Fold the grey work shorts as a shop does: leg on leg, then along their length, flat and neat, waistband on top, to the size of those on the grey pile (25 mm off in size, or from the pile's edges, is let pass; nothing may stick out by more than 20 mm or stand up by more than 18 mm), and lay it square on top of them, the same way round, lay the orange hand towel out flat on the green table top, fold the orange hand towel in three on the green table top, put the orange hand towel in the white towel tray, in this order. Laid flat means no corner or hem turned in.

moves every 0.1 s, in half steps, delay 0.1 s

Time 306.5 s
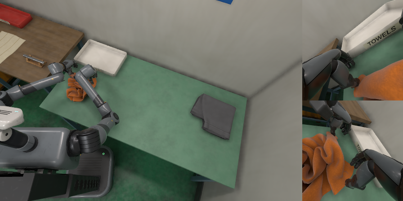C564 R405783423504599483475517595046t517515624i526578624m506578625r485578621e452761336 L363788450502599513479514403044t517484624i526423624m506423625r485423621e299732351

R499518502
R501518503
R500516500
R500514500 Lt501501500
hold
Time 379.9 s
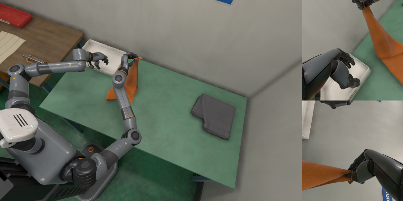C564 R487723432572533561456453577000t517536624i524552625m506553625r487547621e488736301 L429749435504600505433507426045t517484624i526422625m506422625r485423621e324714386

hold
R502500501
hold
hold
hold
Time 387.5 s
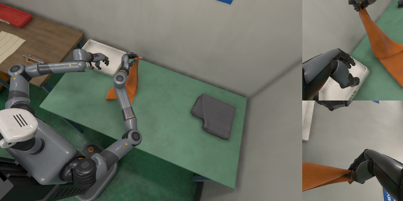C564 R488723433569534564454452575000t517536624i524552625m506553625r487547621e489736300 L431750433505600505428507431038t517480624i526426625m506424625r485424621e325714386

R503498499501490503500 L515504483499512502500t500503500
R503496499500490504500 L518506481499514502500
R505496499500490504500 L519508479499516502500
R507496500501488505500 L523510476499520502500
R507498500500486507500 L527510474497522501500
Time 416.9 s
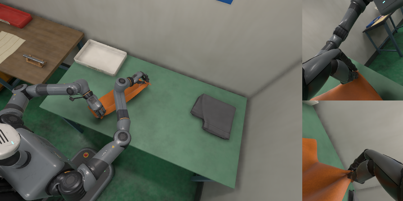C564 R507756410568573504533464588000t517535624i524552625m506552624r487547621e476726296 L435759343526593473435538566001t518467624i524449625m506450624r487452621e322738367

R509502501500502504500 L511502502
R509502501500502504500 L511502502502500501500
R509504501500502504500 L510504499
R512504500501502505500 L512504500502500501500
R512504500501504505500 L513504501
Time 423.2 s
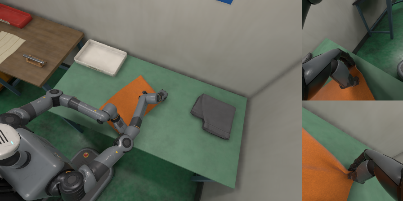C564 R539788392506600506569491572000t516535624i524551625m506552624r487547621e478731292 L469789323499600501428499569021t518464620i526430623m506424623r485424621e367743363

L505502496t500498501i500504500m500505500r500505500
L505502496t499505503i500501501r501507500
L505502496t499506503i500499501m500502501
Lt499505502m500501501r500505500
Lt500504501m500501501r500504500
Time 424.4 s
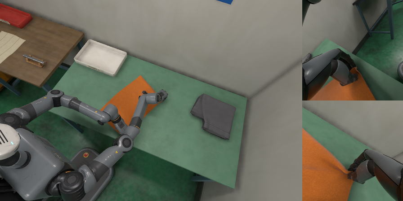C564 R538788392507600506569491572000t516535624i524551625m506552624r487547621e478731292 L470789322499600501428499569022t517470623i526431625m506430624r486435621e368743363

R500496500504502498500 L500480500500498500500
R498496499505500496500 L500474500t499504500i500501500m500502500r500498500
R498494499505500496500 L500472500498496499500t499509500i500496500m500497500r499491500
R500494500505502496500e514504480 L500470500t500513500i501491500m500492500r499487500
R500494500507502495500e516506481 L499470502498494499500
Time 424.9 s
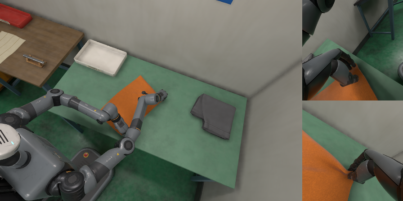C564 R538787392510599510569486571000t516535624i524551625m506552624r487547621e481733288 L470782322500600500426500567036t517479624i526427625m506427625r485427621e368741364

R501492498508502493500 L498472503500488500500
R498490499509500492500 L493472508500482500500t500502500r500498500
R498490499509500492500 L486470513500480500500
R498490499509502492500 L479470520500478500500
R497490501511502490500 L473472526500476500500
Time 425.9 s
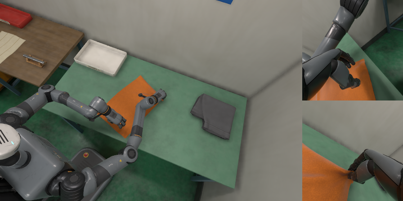C564 R538781393528592527566461564001t516535624i524551625m506553624r487547621e485740277 L459768332500600500406500535046t517485624i526422625m506422625r485422621e352739369

R498490499513500486500 L468478528500472500500
R498492499512502488500 L469482526499474502500
R498492499513502489500 L470484524499476502500
R497494501513500489500 L471484522502478501500
R498496499511500490500 L472486521502478501500
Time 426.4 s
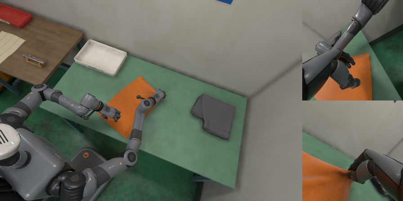C564 R538778393538584537561446558001t516535624i524551625m506553625r487547621e484744274 L451763340500600499401500510046t517485624i526422625m506422625r485422621e343739370

R498496499508500491500 L475490520500480500500
R498496499508500491500 L477492516500482500500
R498498499508500493500 L479494516502484501500
R498498499507500495500 L483494513502488501500
R500498500505500496500 L485496510500490500500
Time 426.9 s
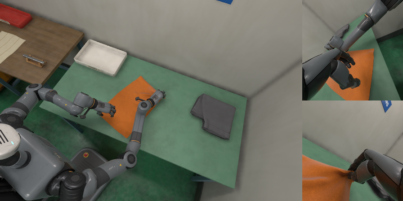C564 R537777393545578543557438554001t516535624i524551625m506553625r487547621e483747272 L445760345500600500400500493046t517485624i526422625m506422625r485422621e337739370

R500498500505500496500 L486498508499490502500
R498498499505500496500 L488498509499490502500
R498498499503500495500 L489496507500492500500
R500498500502500497500 L493498505
R500500500
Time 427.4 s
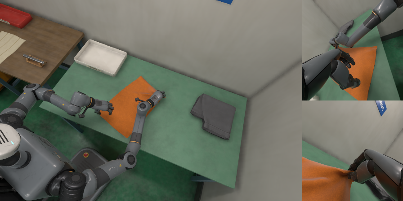C564 R537777393548575546554433552001t516535624i524551625m506553625r487547621e483747272 L441759347500600500401500485046t517485624i526422625m506422625r485422621e334739370

hold
hold
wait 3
R499504497500498500500
R499508495
R499514495499498502500
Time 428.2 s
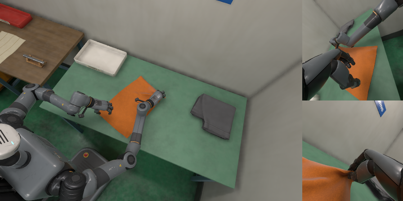C564 R537778393548575547553433552001t516535624i524551625m506553625r487547621e483748271 L441759347500600500401500485046t517485624i526422625m506422625r485422621e334739370

R497516494499498502500
R496518491497496501500
R495518488496496502500
R495518485495496504500e509498484
R493518484494496506500
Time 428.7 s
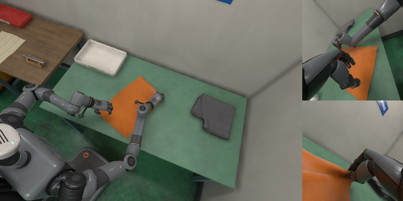C564 R536782391545577546553436555001t516535624i524551625m506553625r487547621e484749268 L441759347500600500401500485046t517485624i526422625m506422625r485422621e334738370

R493516484492494509500
R493516484489494510500
R494512487491496508500
R494510490491498508500
R495508493491498508500
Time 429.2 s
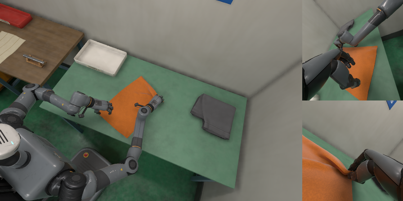C564 R534786387537583542556444562000t516535624i524551625m506553625r487547621e486748264 L441759347500600500401500485046t517485624i526422625m506422625r485422621e334738370

R496504495492498507500
R498504496493498505500
R499502497494498503500
R499502497495498504500
hold
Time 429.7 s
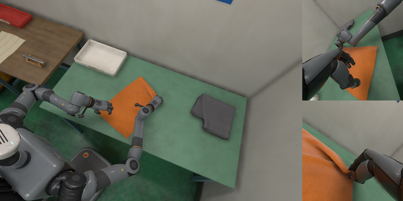C564 R533788385532587537557452566000t516535624i524551625m506553625r487547621e488745264 L441759347500600500401500485046t517485624i526422625m506422625r485422621e334738370

hold
hold
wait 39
R500500500495500504500
R500502500492500507500
R501500503487500511500
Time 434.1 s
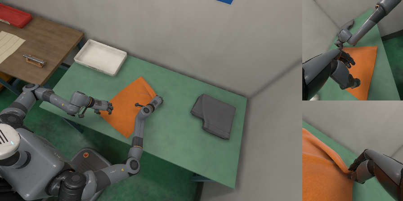C564 R533788385529589534558455568000t516535624i524551625m506553624r487547621e489744265 L441759347500600500401500485046t517485624i526422625m506422625r485422621e334738370

R502500501482500515500
R503502502478500517500
R503504502475500520500
R501504503471500522500
R501504503473500523500
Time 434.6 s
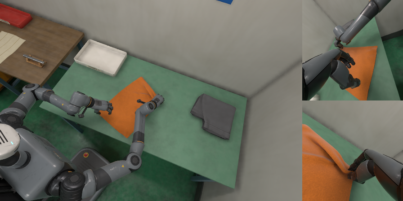C564 R533788385515597517564477574000t516535624i524551625m506552624r487547621e490735273 L441759347500600500401500485046t517485624i526422625m506422625r485422621e334738370

R501504503476500521500
R499506502481500517500
R500506500484500512500
R500506500488500509500
hold
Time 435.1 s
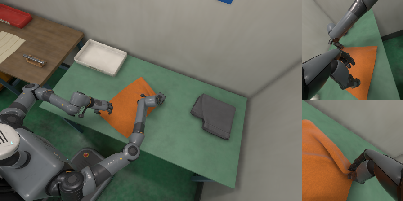C564 R533789385500600499565501576000t516535624i524551625m506552624r487547621e487729283 L441759347500600500401500485046t517485624i526422625m506422625r485422621e334738370

hold
hold
hold
Rt502518494i500496498m500504501r499512504
Rt500484503i502527504m500530505r497536505
Rt500460500i504547501m500549502r496547501
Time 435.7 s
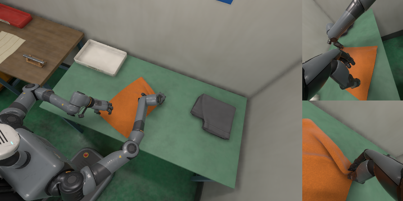C564 R533788385498600498565503576007t516534625i524556626m506559625r486562625e487729283 L441759347500600500401500485046t517485624i526422625m506422625r485422621e334738370

Rt501456498i505551497m500544500r496541496
Rt501469495i504540492m500532496
Ri503525491m500522494r499511497
Ri502515493m500516495
Ri501507497
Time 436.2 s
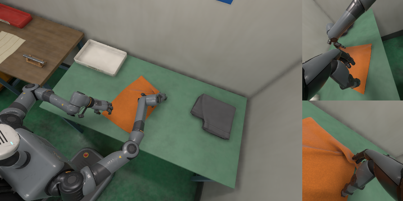C564 R533789385499600498565502576096t517489622i530613620m506612622r482605621e487729283 L441759347500600500401500485046t517485624i526422625m506422625r485422621e334738370

Ri500503499m500504499
Ri500499500m500499501
Ri499495502m500497502
R502504501i499495502m500495502
Ri500496502m500494503
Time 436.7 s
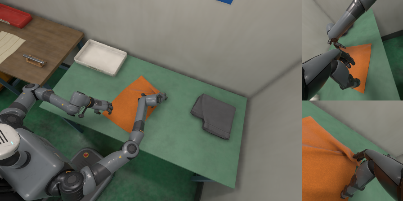C564 R533789385499600498565502576096t517488622i529610622m506613622r482605621e487729283 L441759347500600500401500485046t517485624i526422625m506422625r485422621e334738370

Ri500497501m500493502
Ri500497501m500493502
Ri500496501m500493502
R501504498i500496501m500494502
R503504499i500497501m500494502
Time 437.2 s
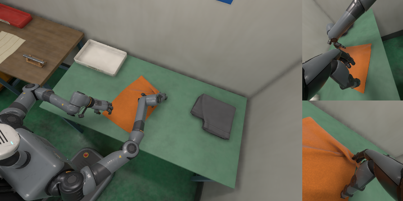C564 R533789385499600498565502576096t517488622i529606623m506607624r482605621e487729283 L441759347500600500401500485046t517485624i526422625m506422625r485422621e334738370

R504506500
R505506503i500498501m500496501
R505506503
R506506501
R506506501
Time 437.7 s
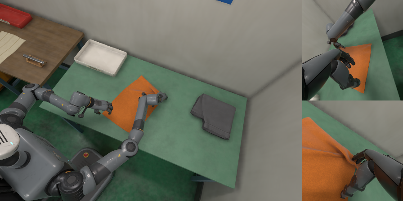C564 R535788386499600498565502576096t517488622i529603624m506602625r482605621e485728285 L441759347500600500401500485046t517485624i526422625m506422625r485422621e334738370

R506506501m500501500
R506506501i500500499
R505506503i500501499m500503500
R505504503i500500499m500503500
R505504503i500499500m500504500
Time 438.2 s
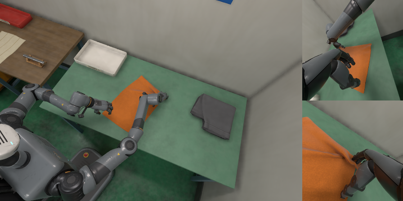C564 R536788387499600498565502576096t517488622i529603623m506602625r482605621e484727288 L441759347500600500401500485046t517485624i526422625m506422625r485422621e334738370

R506506501i500501501m500504500
R505504503m500504500
R505504503m500504500
R505504503
R505504503
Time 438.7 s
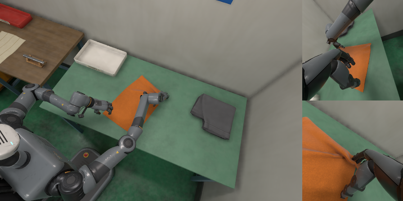C564 R537788388499600498565502576096t517488622i529605624m506605625r482605621e482726290 L441759347500600500401500485046t517485624i526422625m506422625r485422621e334738370

R505506503
R505504503i500499500
R505504503
R505506503m500502499
R505506503
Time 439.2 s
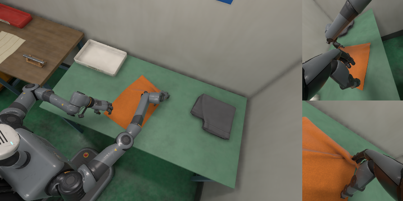C564 R538788389499600498565502576096t517488622i529604624m506605625r482605621e478725294 L441759347500600500401500485046t517485624i526422625m506422625r485422621e334738370

hold
R502504501i500498500
R502504501i500497500
R503504499i500496501
Ri499493502
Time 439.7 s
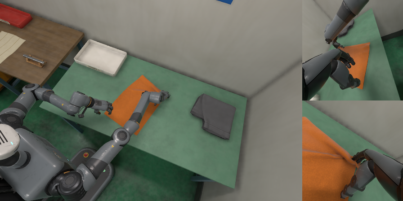C564 R539788389499600498565502576096t517488622i529602624m506605624r482605621e474723299 L441759347500600500401500485046t517485624i526422625m506422625r485422621e334738370

Ri499492503m500502501
Ri499493502
hold
Rm500501500
hold
Rm500500499
Ri500498500m500500499
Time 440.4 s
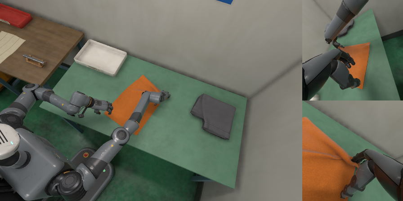C564 R539788389499600498566502576096t517488622i528596626m506606625r482605621e474723299 L441759347500600500401500485046t517485624i526422625m506422625r485422621e334738370

Rm500500501e502492504
Rm500500501
hold
Ri500498501
Ri500497501
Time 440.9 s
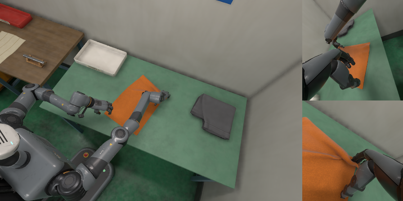C564 R539788389499600498566502575096t517488622i528596626m506605625r482605621e474721299 L441759347500600500401500485046t517485624i526422625m506422625r485422621e334738370

R498504496t500510502i500495501m500497500r500495500 L501500503500498500500t500498500i500501500m500501500r500503500
R498502496t500516502i499493499m500491500r501490500e522506485 L501500505500494500500t500493499i500503499m500502499
R499494497t500516501m500489500r501488500e535510472 L501500510500492500500t500499500i500501500m500501500
R502488497t500511500i500495499m500489500r501488500 L501500514500490500500t500494500i500503500m500502500
R499482497502500501500t500510500i499492499m500488500r501488500 L502498520500486500500t500501500i500500501m500501500
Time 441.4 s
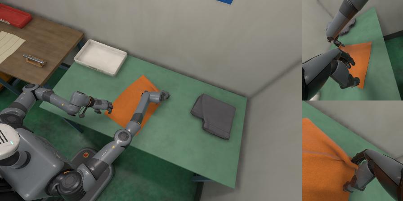C564 R539787389499600498566503575069t517506624i527588625m506594625r483592621e479722295 L441759349500600500402500480040t517481623i526424625m506424625r485425621e334739370

R496478495t500512500i499491500m500488500r501488500 L502498524500482500500t500498500i500502500
R493476492503500499500t500505500i499490500m500488500r501488500 L503498530500478500500t500502500i500501500m500501500
R492478491503498499500t500502500i500495500m500489500r500495500 L505500535502474501500
R491482488500496500500t500502500i500496500m500495500r500495500 L507500539503474499500
R488482484m500496500 L508502542501474498500i500499500
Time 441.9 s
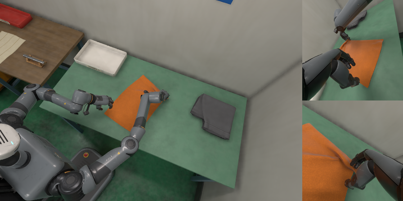C564 R537781387499600499564501577045t517515624i526576625m506577625r485577621e488722285 L443759359500600500410500457039t517481623i526426625m506425624r485425621e336739370

R483484481500496500500t500503500 L507502543500474500500
R483486481t500502499i500497499r500495500 L508502542500476500500
R484490479499496502500t499502500i500499500r500499500 L509502536500478500500
R486494480r500501500 L508504530502482501500
R487496486i500501500 L505504524502486501500
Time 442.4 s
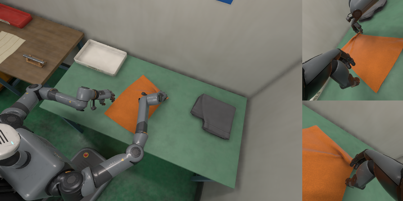C564 R533778382499600499562501578040t517518624i526575625m506575625r485574621e494722276 L445760369499600500420499440039t517481623i526425625m506425625r485425621e340739370

R491498488500498500500 L505502519501490498500
R493498492 L504500514501494498500
L500500507500496500500
R498500499
L500500500
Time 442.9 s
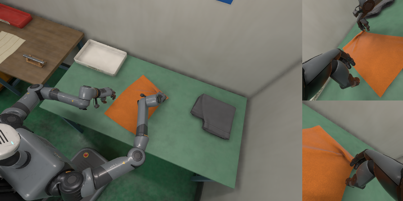C564 R531778380499600499562501579040t516518624i526575625m506575625r485575621e495722273 L446760371500600500423500436039t517481623i526425625m506425625r485425621e341739370

hold
B503500499
B513500494
B528500487
B541499480
B548499477
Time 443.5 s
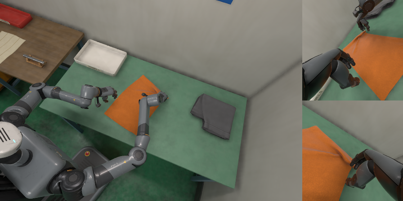C564 R538777382500600500563501577040t516518624i526575625m506575625r485575621e502722278 L453759375500600500421501438039t517481623i526425625m506425624r485425621e350739379

L505504503 B548499478
B540499483
B527500488
hold
hold
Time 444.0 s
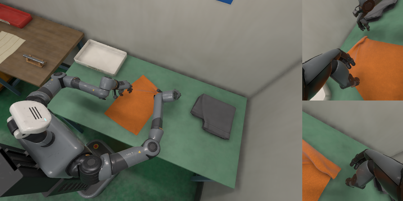C564 R560779388499600499568502573040t516518624i526575625m506575625r485575621e514722284 L474761387499600500417499444039t517481623i526425625m506425625r485425621e369739394

hold
hold
hold
hold
hold
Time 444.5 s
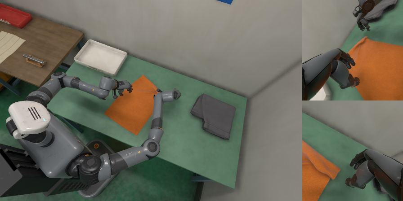C564 R559779388499600499568501573040t516518624i526575625m506575625r485575621e514722284 L474761387500600500417500444039t517481623i526425625m506425625r485425621e368739394

hold
hold
hold
R496502502t500497500i500503500m500503500r500503500
R490500501t500496500i500504500m500504500r500504500
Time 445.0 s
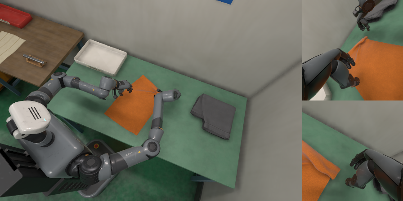C564 R559778388499600499568501573040t516518624i526575625m506575625r485575621e514722284 L473760386500600500417500444039t517481623i526425625m506425625r485425621e368739394

R485498503500498500500
R485498503
R481502505500498500500
R476504505500498500500
R474504505500496500500
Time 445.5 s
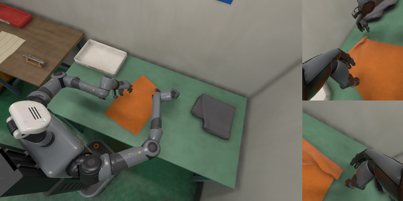C564 R555778389499600499567501574048t516515624i526579625m506579625r485579621e514723284 L473760386500600500417500444039t517481623i526425625m506425625r485425621e368739394

R473502507
R472504509500496500500
R470506508500496500500
R473510507500496500500
R475516506
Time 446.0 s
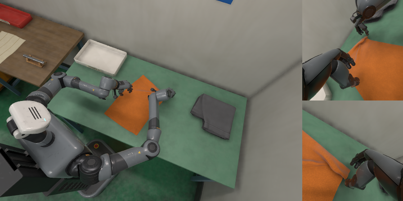C564 R547780391499600499565501576048t516515624i526579625m506579625r485579621e513725284 L473760386500600500417500444039t517481623i526425625m506425625r485425621e368739394

R481522505500496500500
R486526504
R494526503
R497522501
R500518500
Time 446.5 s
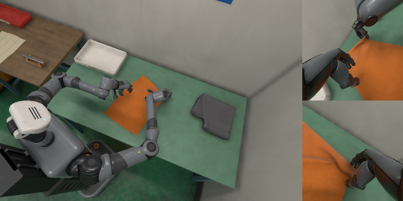C564 R543786392499600499563501578048t516515624i526579625m506579625r485579621e512728285 L473760386500600500417500444039t517481623i526425625m506425625r485425621e368739394

R501516498
R500514500
R500510500
R498506499
R498504499
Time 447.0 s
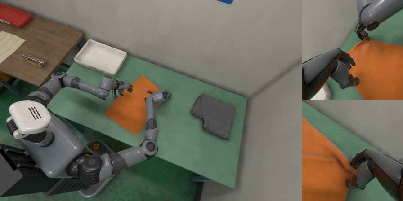C564 R543789392500600499563501578048t516515624i526579625m506579625r485579621e511729285 L473760386500600500417500444039t517481623i526425625m506425625r485425621e368739394

hold
hold
R500504500m500501500
hold
R500506500
hold
R501506498
hold
R500508500
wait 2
Rt501497500i500503501m500504501r500503500
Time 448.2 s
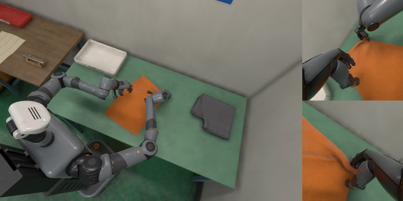C564 R543790392500600500563500578048t516514624i526579625m506579624r485579621e511730285 L473760386500600500417500444039t517481623i526425625m506425625r485425621e368739394

R501506498t501491499i501509500m500511500r499509500
R501508498500500500500t501483499i502517499m500519500r499513500
R503508499500498500500t500481499i502522498m500525499r499516500
R503506502t500484499i502524496m500527497r499513500
R502506504499496502500t500483496i502520494m500524496r499511500
R501504505500496500500t500487496i501511496m500516497r499507500
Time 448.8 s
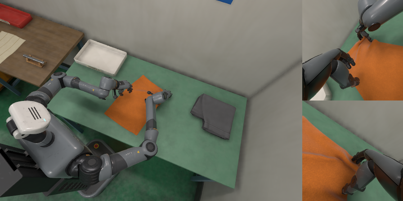C564 R544790393500600500562500579096t517489622i530610621m506614622r483601621e511730285 L473760386500600500417500444039t517481623i526425625m506425625r485425621e368739394

R501502505500496500500t500490496i500502499m500507499r499506500
R501502505500496500500t500496498i499494503m500499501
R503502506500496500500t500501500i499492504m500490503
R501504505500496500500t500506503m500487504
R501506505500496500500t500507503i500496502m500487503
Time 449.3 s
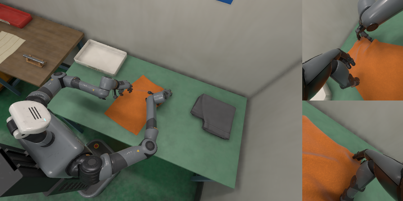C564 R544791394500600500559500581096t517482619i529608622m506616622r482607621e510730287 L473760386500600500417500444039t517481623i526425625m506425625r485425621e368739394

R501508503500496500500i500497501m500489502
R501510503499496502500m500491502
R502510504499496502500m500493502
R501510505497496501500m500494502
R500510504496496502500t500502501
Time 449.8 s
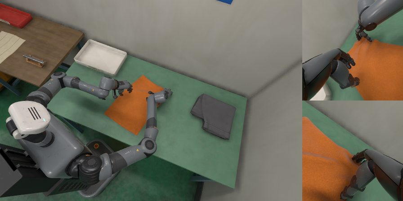C564 R545790395501600501556498583096t517486621i529605624m506606625r482607621e510729288 L473760386500600500417500444039t517481623i526425625m506425625r485425621e368739394

R500510504498496503500t500503501
R499510506499496502500i500501499
R499510506497496501500t500503501m500499501
R499510506496494502500
R500510504i500501500m500501500
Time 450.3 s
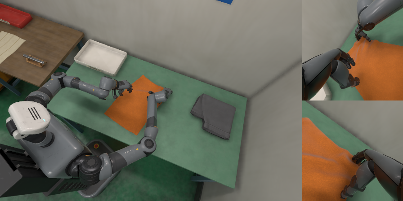C564 R545790397501600501553499585096t517489622i529605623m506603625r482607621e509729290 L473760386500600500417500444039t517481623i526425625m506425625r485425621e368739394

R500510504498496503500t500502500m500502500
R499510506499496502500m500503500
R500510507499496502500t501502500i500501500
R501508505497496501500m500502500
R500508504497496501500
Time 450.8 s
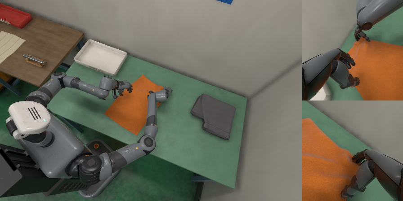C564 R546790398501600501550499587096t517490622i529606623m506606625r482607621e508728292 L473760386500600500417500444039t517481623i526425625m506425625r485425621e368739394

hold
Rt500502500m500501500
R500508500
Rt500501500
Rt500502500
hold
Rt500502501
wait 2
